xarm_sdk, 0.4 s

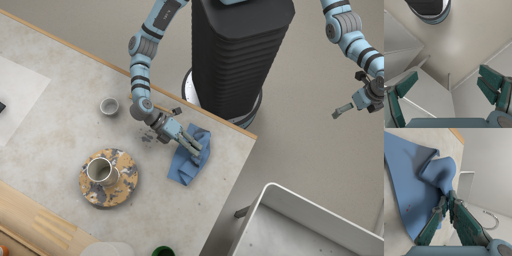R 514 -334 950, 63 59 -51, 30 43 85, 5. L 552 212 1003, 0 0 -100, 0 100 0, 120. Camera 800 -428 1998, -33 10 -94, 28 96 0
right.set_servo_cartesian([513.7, -334.1, 950.2, 120.9, 5.3, 136.3])
right.set_gripper_position(34)
left.set_servo_cartesian([552.2, 212.0, 1003.1, 180.0, 0.0, -180.0])
left.set_gripper_position(850)

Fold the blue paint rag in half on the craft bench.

right.set_servo_cartesian([521.5, -322.3, 964.1, 122.5, 5.7, 138.5])
right.set_gripper_position(30)
left.set_servo_cartesian([552.1, 211.9, 1003.2, 180.0, 0.0, -180.0])
